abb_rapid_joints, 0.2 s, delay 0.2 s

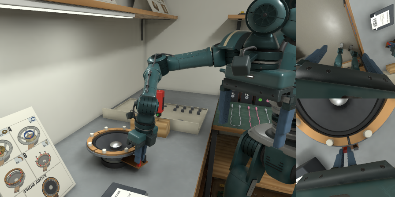R joints 75 46 -96 95 70 -79 124, 476 -255 73, 5 -14 -99, -94 -33 0, 12. L joints 101 32 -84 96 -79 101 -115, 456 120 336, 0 0 -100, 0 -100 0, 110. Torso joints 469. Base. Camera 852 353 524, -53 -79 -30, -83 55 2
T_ROB_R: MoveAbsJ [74.7,46.3,-95.6,95.4,70.2,-79.1,123.9], vmax, fine, tool0;
T_ROB_R: g_MoveTo 11.9;
T_ROB_L: MoveAbsJ [101.4,32.4,-83.5,96.1,-78.9,101.3,-114.7], vmax, fine, tool0;
T_ROB_L: g_MoveTo 110.0;
Set_torso [469.5];
Set_base [0.0,0.0,0.0];

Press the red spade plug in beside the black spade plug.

T_ROB_R: MoveAbsJ [74.0,46.1,-95.8,94.8,69.9,-78.2,123.6], vmax, fine, tool0;
T_ROB_R: g_MoveTo 0.0;
T_ROB_L: MoveAbsJ [101.4,32.3,-83.5,95.9,-78.9,101.4,-114.8], vmax, fine, tool0;
